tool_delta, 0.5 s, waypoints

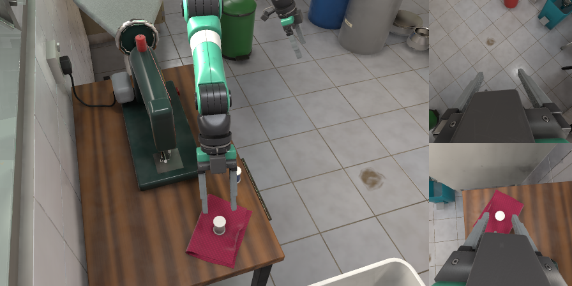R 14 710 422, 6 87 -48, -99 1 -11, 52. L 314 770 1111, 46 88 -14, -29 0 -96, 80. Base. Camera 807, 0 76 65, 100 0 0

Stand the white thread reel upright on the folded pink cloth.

R501499474500502500500 L500500500500500500500 B500501500
